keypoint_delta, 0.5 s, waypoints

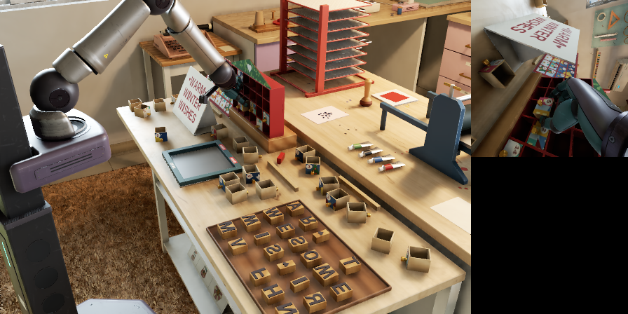R 1 662 1597, 59 76 27, -42 0 91, 25, tips 15 19 124, 15 72 125, 7 45 63, -10 42 56, -22 42 51. Base. Camera 788, -1 49 87, 100 3 0

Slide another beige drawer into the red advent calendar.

R501500500502500496499500504t500497500i500504500m500500500r500499500l501499501 B500500500
